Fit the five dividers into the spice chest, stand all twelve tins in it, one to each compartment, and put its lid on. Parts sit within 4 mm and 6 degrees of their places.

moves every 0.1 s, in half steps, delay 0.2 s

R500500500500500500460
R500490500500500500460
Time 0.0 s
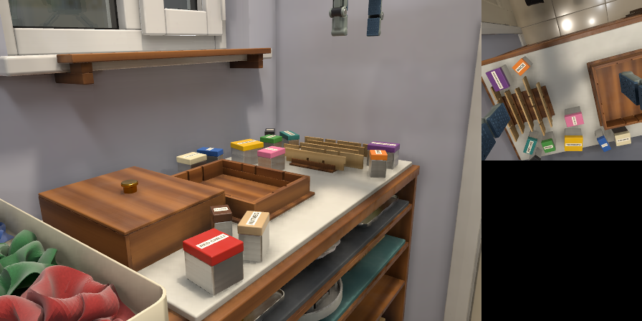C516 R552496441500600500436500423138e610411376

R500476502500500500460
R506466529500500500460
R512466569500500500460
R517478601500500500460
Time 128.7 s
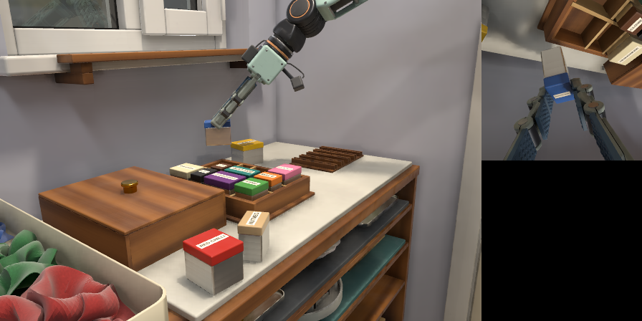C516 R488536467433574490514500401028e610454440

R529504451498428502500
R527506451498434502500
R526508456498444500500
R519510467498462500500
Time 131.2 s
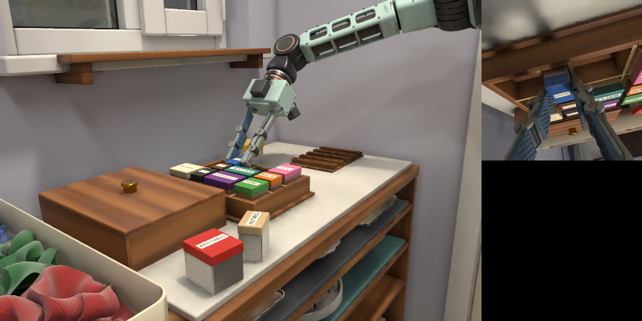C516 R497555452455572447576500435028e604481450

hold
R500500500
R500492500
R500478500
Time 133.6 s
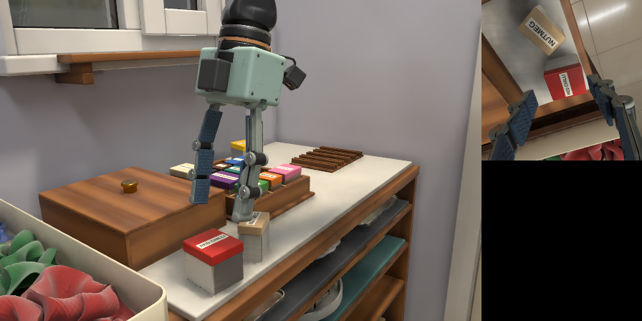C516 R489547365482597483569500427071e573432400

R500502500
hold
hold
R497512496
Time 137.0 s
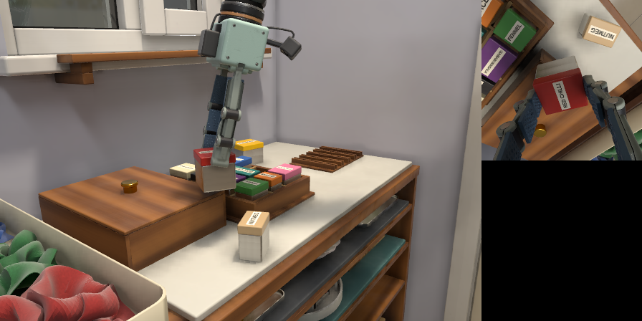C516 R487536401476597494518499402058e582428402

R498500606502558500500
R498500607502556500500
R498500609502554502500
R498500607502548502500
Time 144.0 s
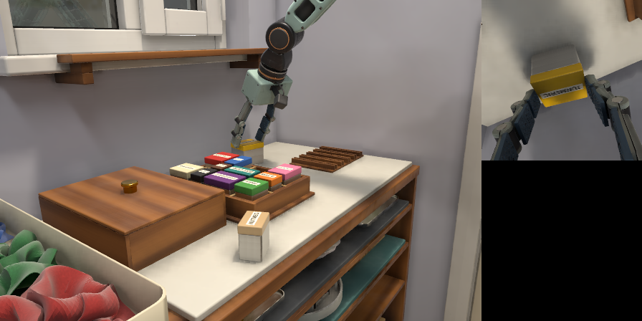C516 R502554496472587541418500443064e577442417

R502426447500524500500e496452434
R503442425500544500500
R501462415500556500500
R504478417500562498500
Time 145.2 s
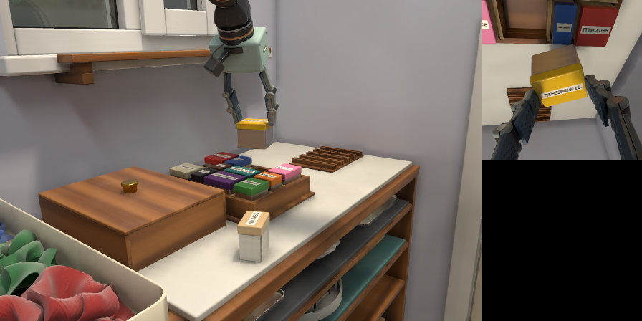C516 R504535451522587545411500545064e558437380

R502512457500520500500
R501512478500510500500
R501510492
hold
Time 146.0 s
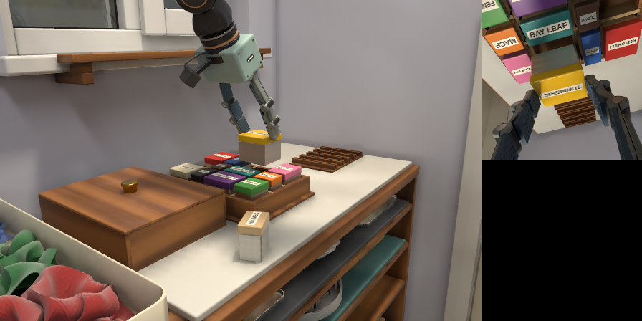C516 R505538439532587538423500564064e554439377

R497528505
R498526502500500500500
R500524500
R500522500
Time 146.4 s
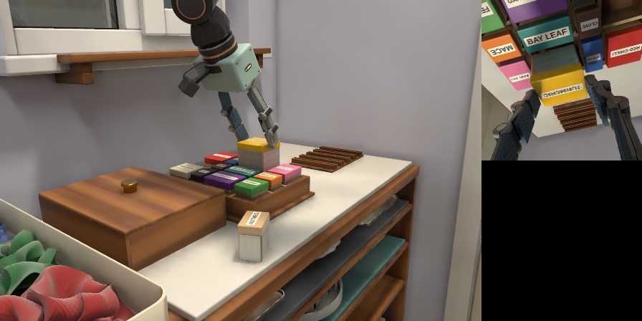C516 R504543439533587537424501564064e552442378

R500528500
R500534500
R500526500
R500512500
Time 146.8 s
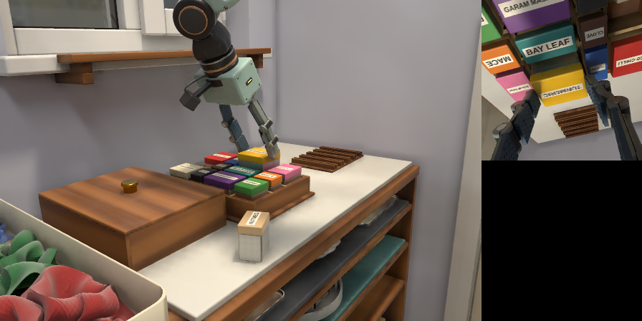C516 R504550439533587538423501564064e550445378

hold
hold
hold
R500500500500500500514
R500500500500500500509
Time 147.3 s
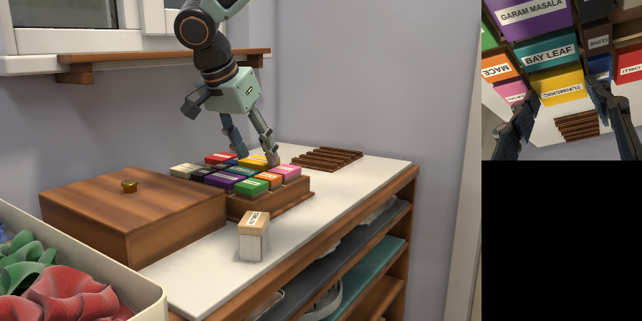C516 R504551439533587538423501564064e550446378

hold
hold
R500498500
R500486498
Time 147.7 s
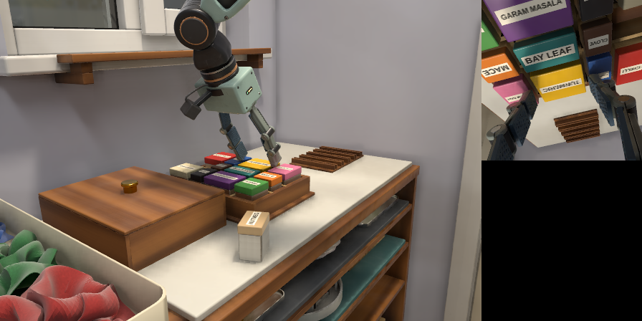C516 R504551439533587538423501564073e550446378

R499474492
R499468464496496503500
R498470432493490505474
R494478408489484508500
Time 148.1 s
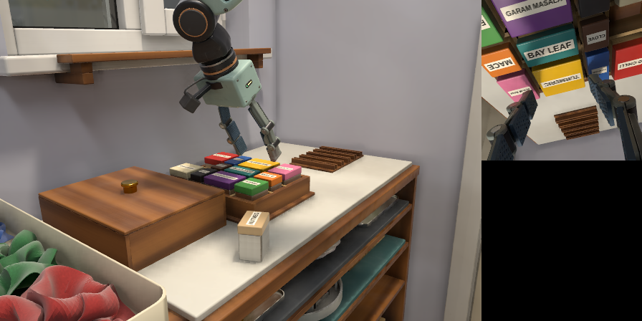C516 R504547436532587537423501563073e552442377

R493488400485482510500e543454477
R494496394483478511500e544456483
R494498394481476511500
R492502392479476509500
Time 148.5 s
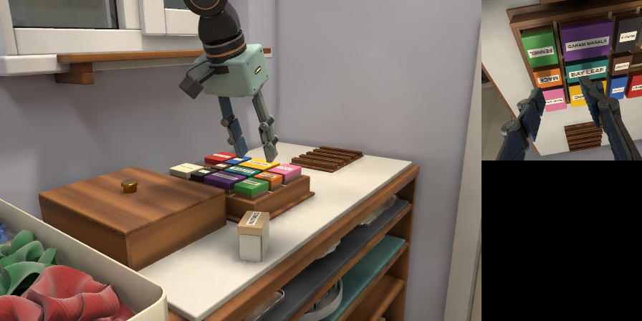C516 R503543415520593532415500552047e561432371

R492502396479478509500
R494506396481478507500
R495508402483480507500
R495514414484486504500
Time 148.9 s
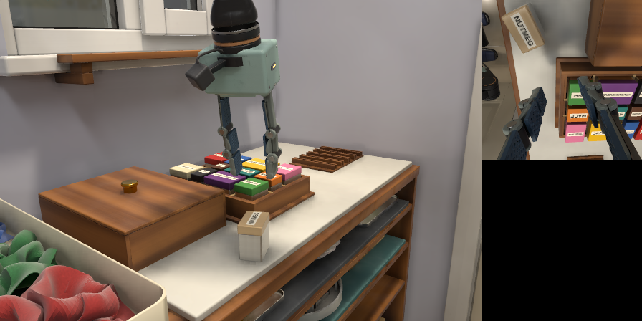C516 R501544391508597521407500536047e568426367

R496520436488490502500
R499522464
R500520484
hold
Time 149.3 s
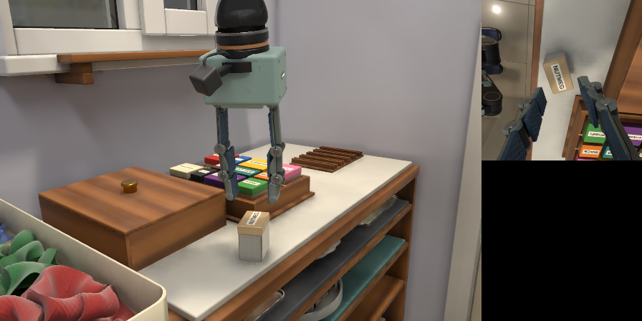C516 R500548377505599514404501528047e569426365

hold
hold
R501514504
R501528504
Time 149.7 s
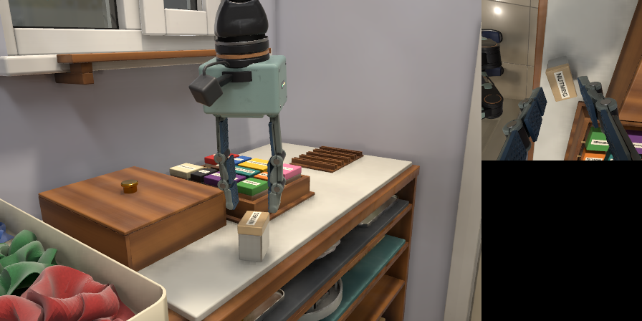C516 R500549377505599514404501528047e568426365

R501528504
R500518502
R502510502
R500504502
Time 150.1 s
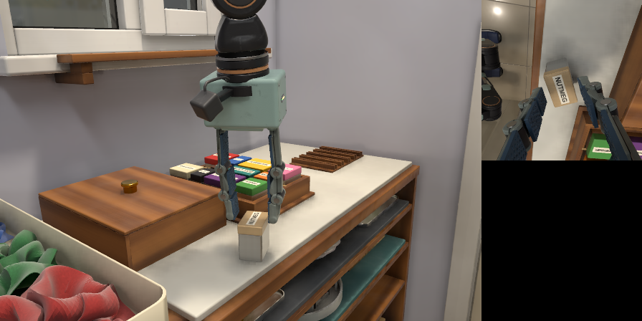C516 R500554377505599514404501528047e565428365

hold
R500500500498500500477
R500500500
R500500500500500500500
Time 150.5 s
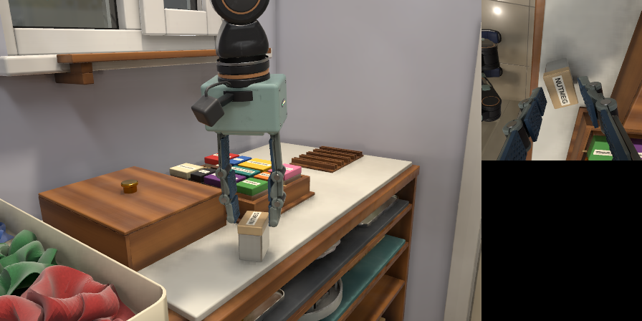C516 R500555377505599513404501528047e565428366

hold
hold
hold
hold
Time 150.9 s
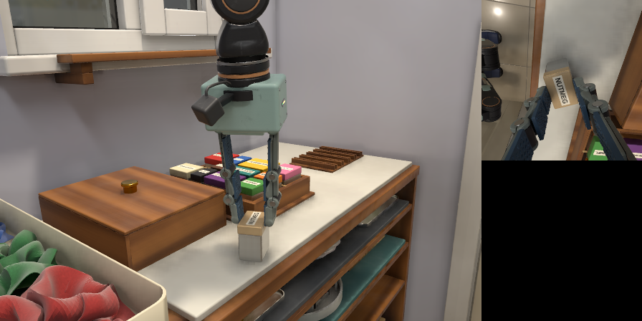C516 R500555377505599513404501528034e565428366

hold
R500486500
R498466502
R496438515500498500500
R491420532500494500500
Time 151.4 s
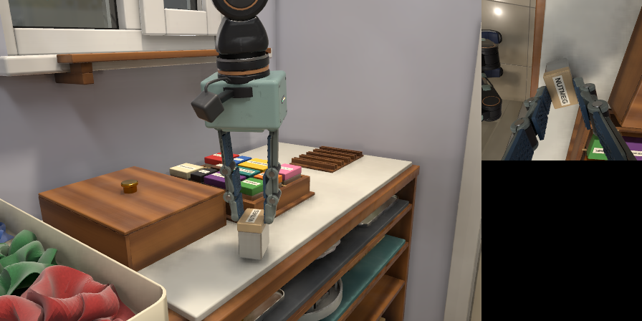C516 R500551378505599513404501528034e567427366

R481426562500480500500
R471444587500464500500
R465466604500452500500
R465482606500446500500
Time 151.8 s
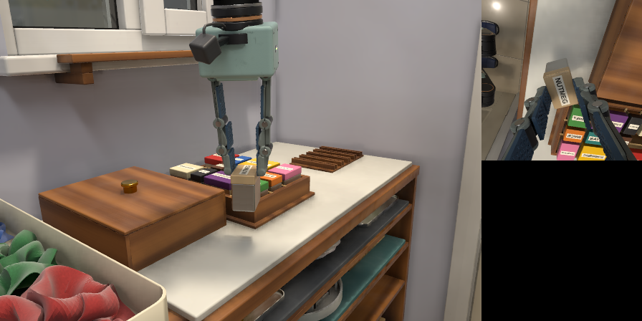C516 R496536390502599513401500513034e572424371

R465494604500442500500
R465498604502438502500
R466502600500440502500
R465500602500440502500
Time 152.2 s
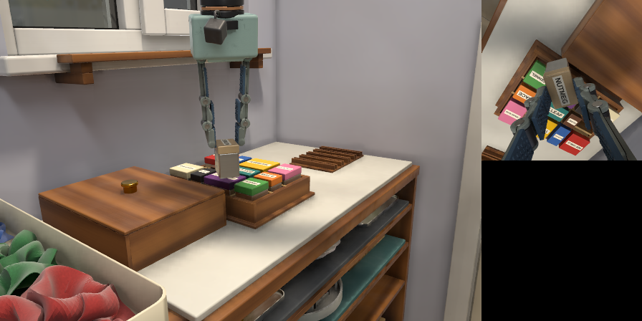C516 R489534413497599512405501470034e569428382

R465502602500444502500
R466504598502450502500
R471506587502460502500
R476508572502472500500
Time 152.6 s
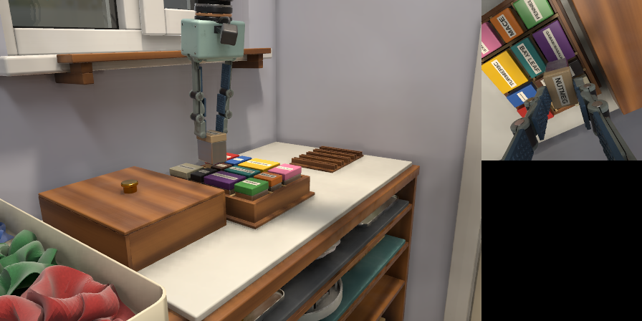C516 R481534435491599509425500434034e565437397

R485510547500484500500
R491512524500492502500
R497508507
hold
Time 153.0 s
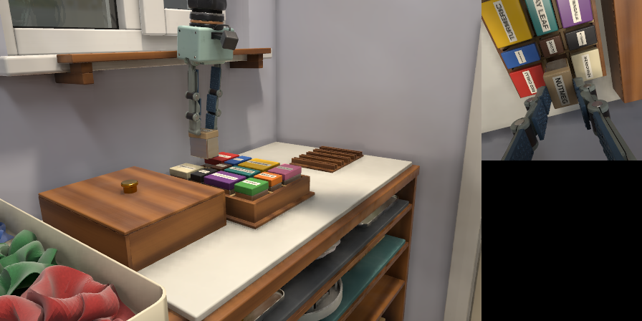C516 R478537447490599508436499424034e562444404

hold
hold
R498514500
R498526502
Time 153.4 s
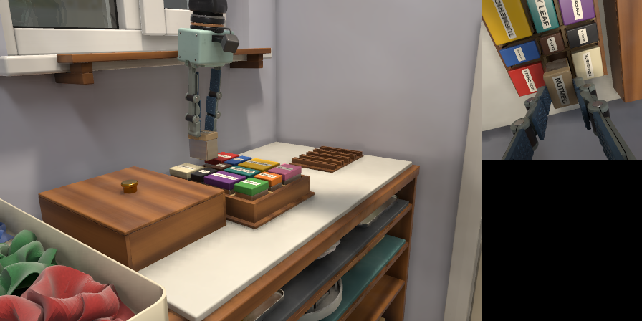C516 R478537447489599508436499423034e562444404

R498530502
R500526500e497508509
R502524498502500500500e497506507
R500524500
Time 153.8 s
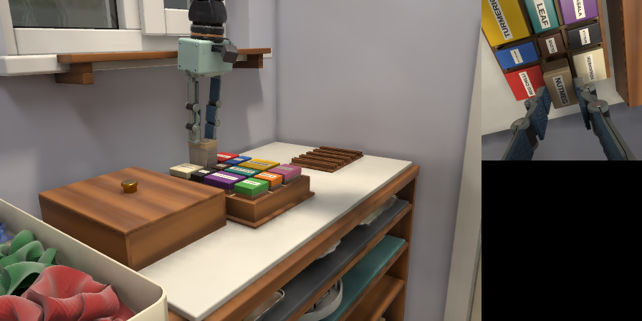C516 R477543447490599508436499423034e561446406

R500530500
R500538502
R500528500
R500514500
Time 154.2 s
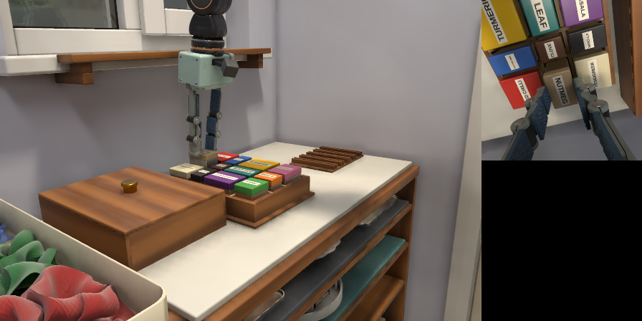C516 R478549447490599509436500423034e560448406

R500502500
hold
hold
R500500500500500500515
R500500500500500500509
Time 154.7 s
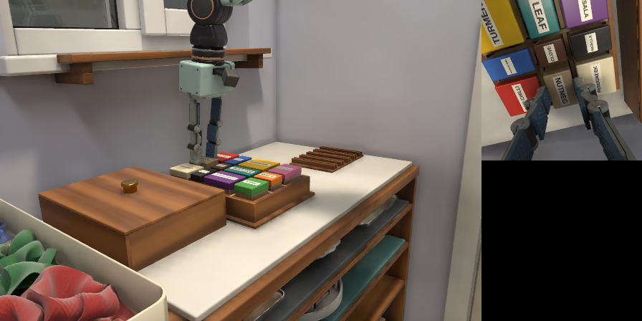C516 R478551447490599509436500423034e560449407

hold
hold
R500492500
R500480500
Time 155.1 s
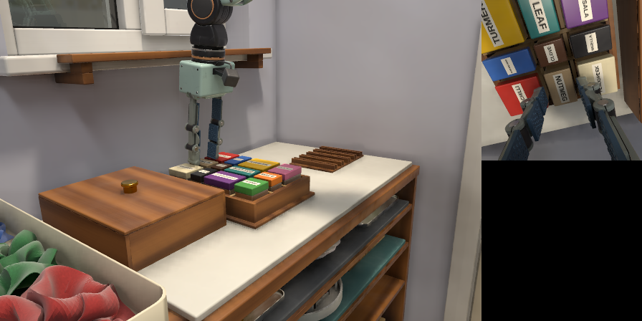C516 R478551447490599509436500423043e560449407

R494464487
R480452463
R466454436502500502497
R455468418505500505500
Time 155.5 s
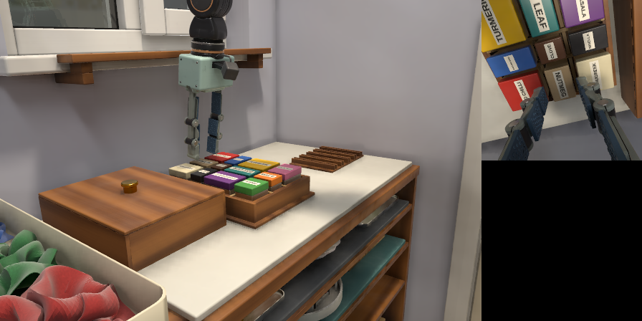C516 R477546445489599509436500423043e560446404

R452484408505500505500
R447494405503500506500
R447498405505500505500
R450502408505500505500
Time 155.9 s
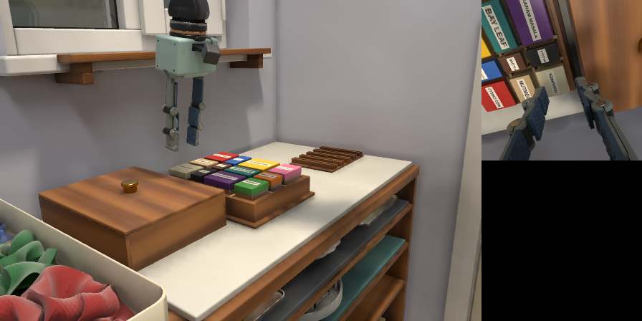C516 R466539427486598512436500423040e556444393

R453504416503500506500
R459508429503500504500
R471510452
R482512474500500502500
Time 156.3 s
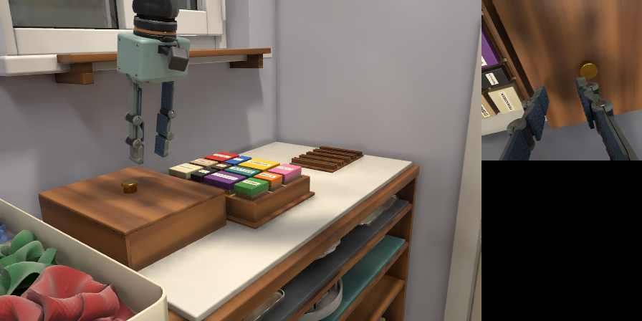C516 R456540408483597515436500424040e551446383

R491510491
hold
hold
hold
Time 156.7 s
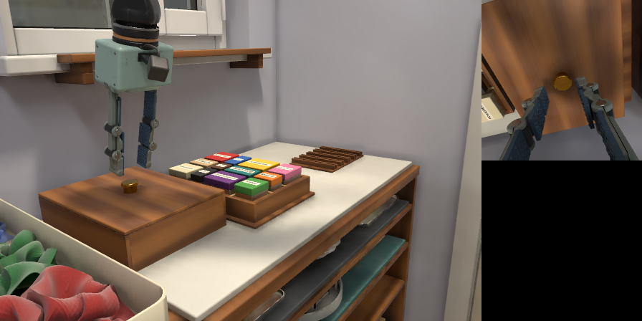C516 R452542403482597516435500424040e549448382

R498512502
R497524505
R495530505
R495526505
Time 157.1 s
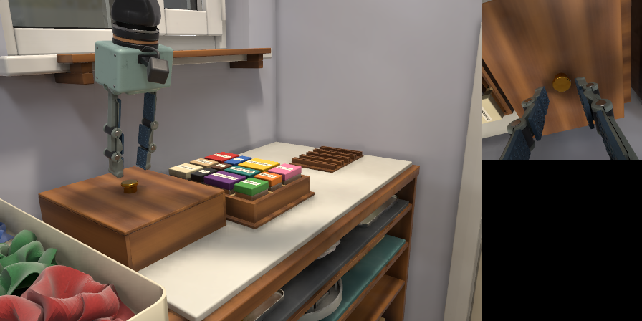C516 R452544403482597515436500424040e548449382

R494524503
R496518503
R498508502
R500504500
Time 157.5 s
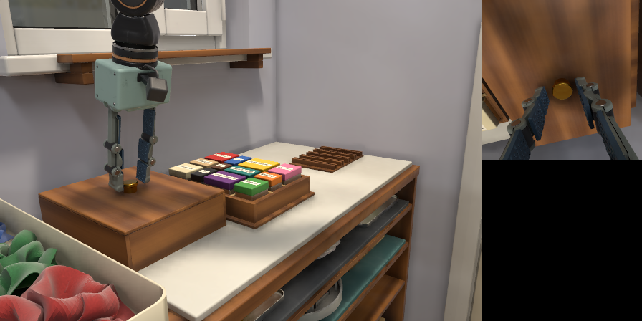C516 R451550404482597515436500424040e546452383

R500502500500500500477
hold
hold
hold
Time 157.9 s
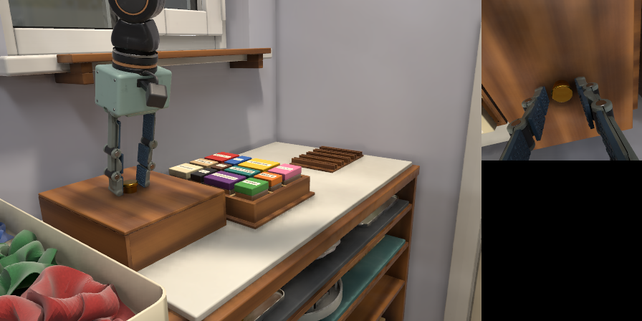C516 R451551404482597515436500424033e546452383

hold
hold
hold
hold
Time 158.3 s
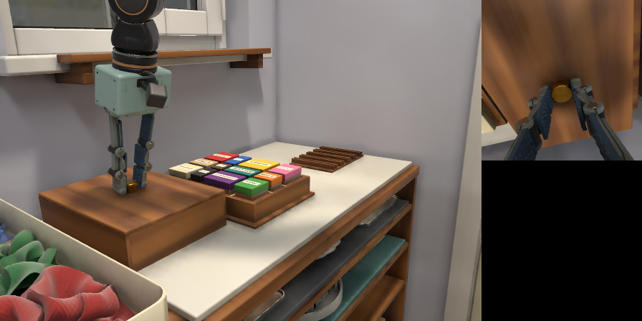C516 R451551404482597515436500424026e546452383

R500488500
R500474500
R500446500
R502424502
R518416511
R536426525
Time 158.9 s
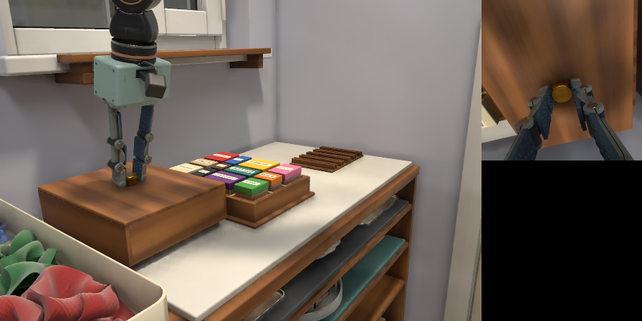C516 R451543404482597515436500424026e548449382

R557448542
R568472550e557450528
R575486555
R577490555
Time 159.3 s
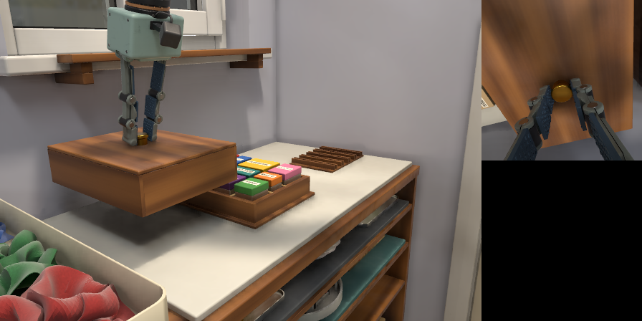C516 R460530410481597516436500423026e559438386

R577494555
R577498555
R575500554
R572500552
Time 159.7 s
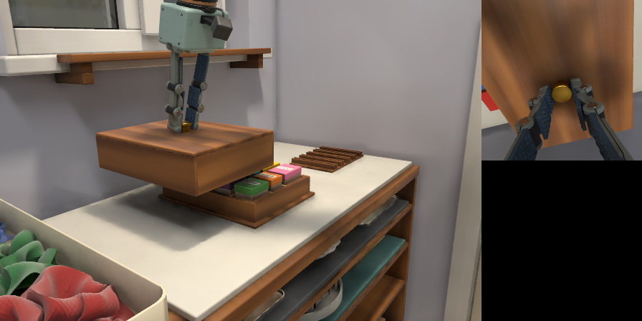C516 R476529423481597515436500423026e571429390

R563502545
R549506533
R529508520
R516508510
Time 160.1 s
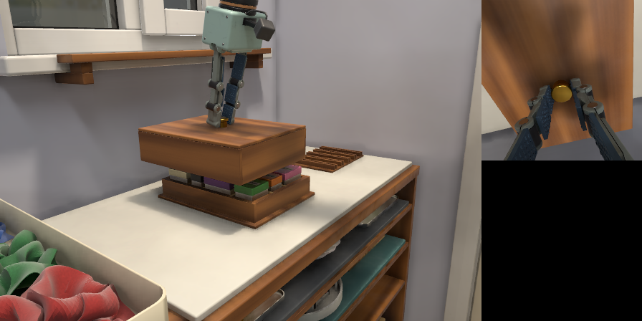C516 R491530433481597515436499423026e579425392

R507504505
R502502502
hold
hold
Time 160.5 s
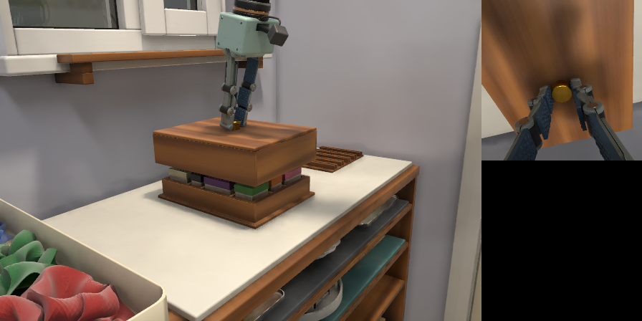C516 R494532435482597515436500423026e580425392

R500506498
R498518498
R498526498
R500524500
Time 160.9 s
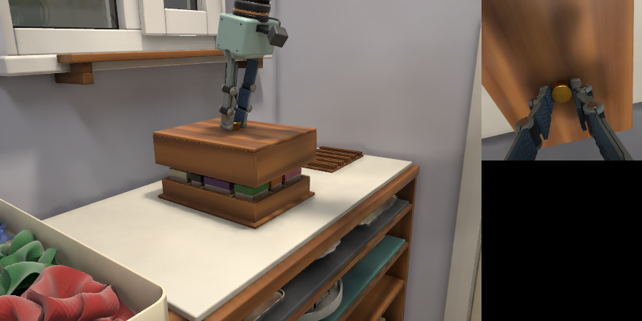C516 R494533435482597515436500423026e579425393

R502520500
R502516500
R500512500
R500512500
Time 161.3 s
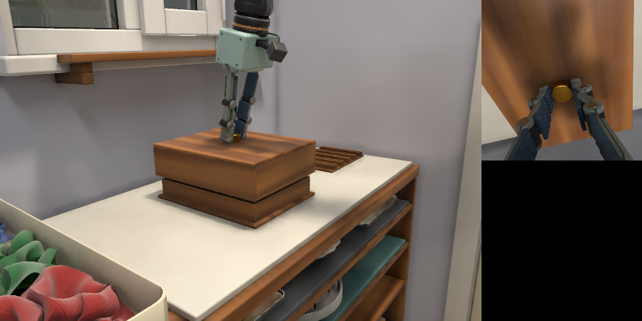C516 R494539435482597515436500423026e577427394

R502518500
R502526500
R500528498
R500524498
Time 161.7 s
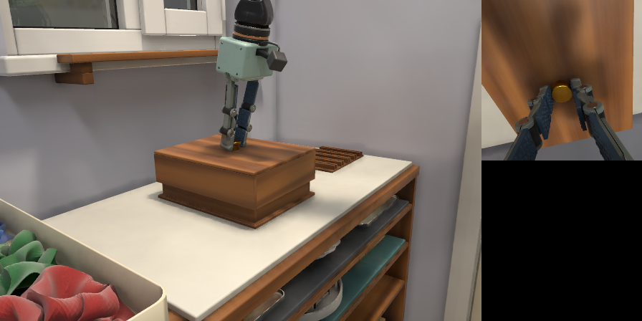C516 R494543435482597515436500423026e575428395

R500514500
R500508500
hold
R500498500
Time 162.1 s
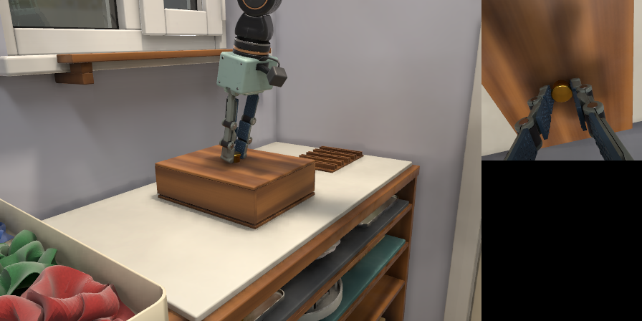C516 R494548435482597515436500424026e574430396

hold
hold
R500502500500500500515
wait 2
R502500500
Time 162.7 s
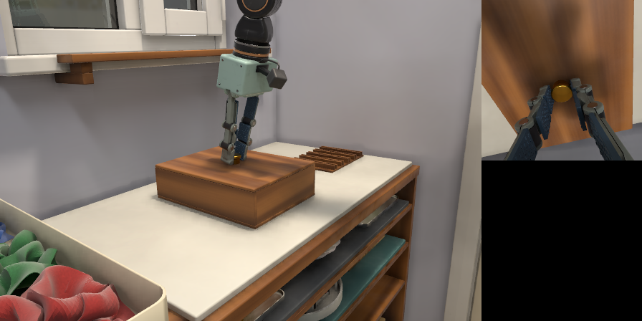C516 R494549435482597515436500424031e573430396

hold
hold
R500494500
R500482500
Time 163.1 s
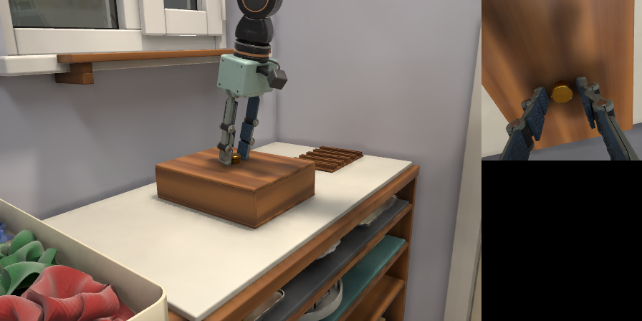C516 R494549435482597515436500424042e574430396

R502462498
R505440495
R514426488
R528426473
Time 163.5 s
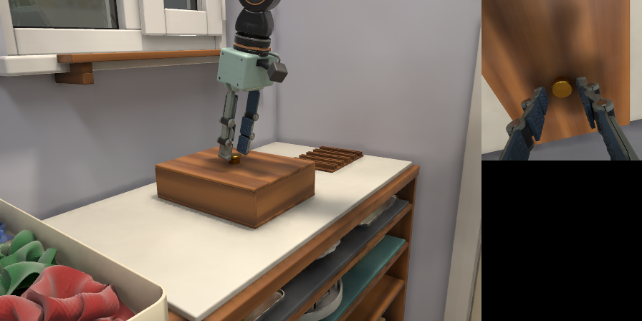C516 R494543435482597515436500423042e577427394

R539442466
R543462465
R534480471
R521490481
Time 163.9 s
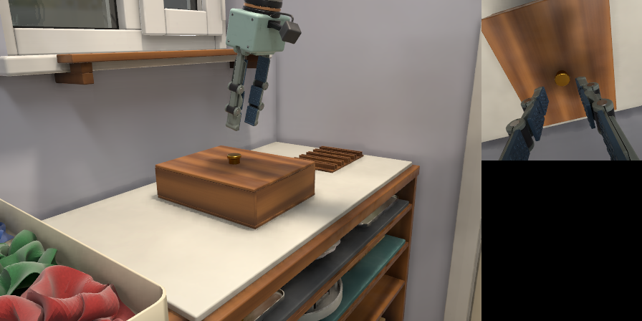C516 R501528429481597516436500423042e587419386

R512496488
hold
hold
hold
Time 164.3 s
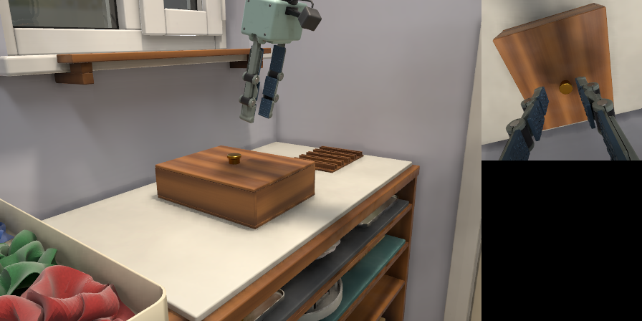C516 R505526425482597516436500423042e591417383

hold
hold
hold
hold
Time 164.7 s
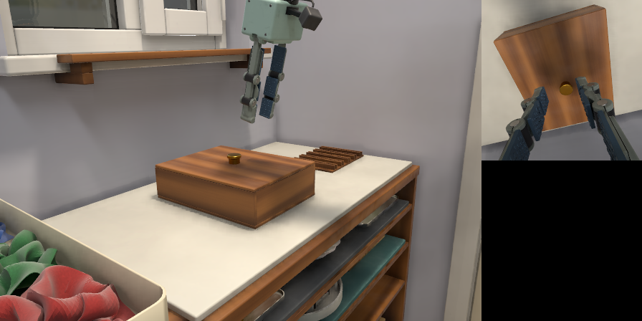C516 R505526425482597515436500423042e590417384

hold
hold
hold
hold
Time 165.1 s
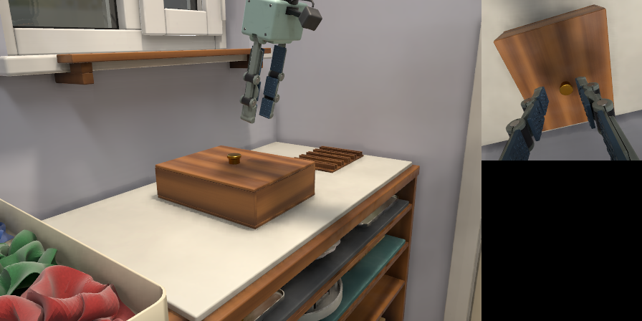C516 R505526425482597515436500423042e590417384

hold
hold
hold
hold
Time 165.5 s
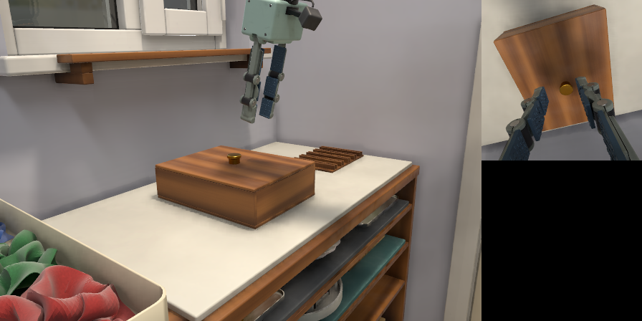C516 R505526425482597515436500423042e590417384

done
